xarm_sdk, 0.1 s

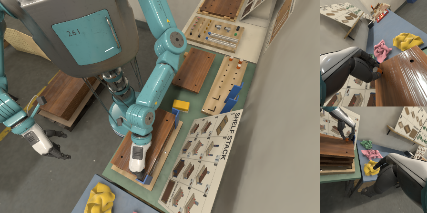R 437 -231 221, 2 25 -97, 100 5 3, 50, tips 15 2 124, 15 91 126, 6 43 74. L 607 5 173, 14 -1 -99, -86 50 -13, 12, tips 15 -32 124, 24 -59 126, 6 -58 125. Base. Camera 715 79 808, -44 12 -89, 38 92 -6
right.set_servo_cartesian([436.7, -230.6, 220.9, 178.1, -14.2, 93.1])
right.set_gripper_position(439)
right.move_thumb(15.4, 2.5, 124.4)
right.move_index(15.1, 90.7, 125.8)
right.move_middle(5.9, 43.4, 74.1)
left.set_servo_cartesian([606.8, 4.7, 172.8, -172.7, 3.2, -119.6])
left.set_gripper_position(106)
left.move_thumb(15.3, -31.6, 124.4)
left.move_index(23.9, -58.9, 125.8)
left.move_middle(6.2, -58.3, 125.3)
base.move(0.0, 0.0, 0.0)

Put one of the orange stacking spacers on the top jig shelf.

right.set_gripper_position(435)
right.move_thumb(15.7, 2.5, 124.4)
right.move_index(15.9, 90.6, 125.1)
right.move_middle(5.9, 43.5, 74.2)
left.set_servo_cartesian([605.7, 3.6, 171.3, -172.7, 3.2, -119.6])
left.set_gripper_position(0)
left.move_thumb(16.3, -42.1, 121.5)
left.move_index(22.7, -53.2, 123.8)
left.move_middle(6.0, -54.8, 123.5)
